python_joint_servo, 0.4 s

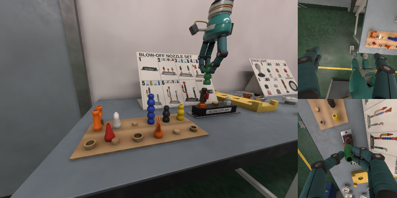R joints 99 88 -56 107 103 -99 58, 476 -323 176, 3 0 -100, 97 -23 3, 14, tips 0 -15 145, 12 18 146, -12 15 146. L joints 142 77 -83 92 -60 110 -40, 464 246 338, 0 0 -100, 0 -100 0, 126, tips 0 75 145, 12 -74 147, -12 -74 147. Torso joints 406. Base. Head -16 15. Camera 189 -25 162, 93 -26 -26, -27 -96 0
right.servo_j([1.731, 1.540, -0.978, 1.863, 1.789, -1.732, 1.016])
right.gripper.move(0.014)
right.move_thumb(0.000, -0.015, 0.145)
right.move_index(0.012, 0.018, 0.146)
right.move_middle(-0.012, 0.015, 0.146)
left.servo_j([2.483, 1.347, -1.448, 1.608, -1.048, 1.914, -0.695])
left.gripper.move(0.126)
left.move_thumb(0.000, 0.075, 0.145)
left.move_index(0.012, -0.074, 0.147)
left.move_middle(-0.012, -0.074, 0.147)
torso.move(0.406)
base.move(0.000, 0.000, 0.000)
head.move(-0.273, 0.261)

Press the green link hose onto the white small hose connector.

right.servo_j([1.608, 1.706, -0.958, 1.743, 1.785, -1.671, 0.598])
right.gripper.move(0.000)
right.move_thumb(0.000, 0.002, 0.137)
right.move_index(0.012, 0.003, 0.141)
right.move_middle(-0.012, 0.002, 0.141)
left.servo_j([2.484, 1.346, -1.448, 1.607, -1.048, 1.915, -0.694])
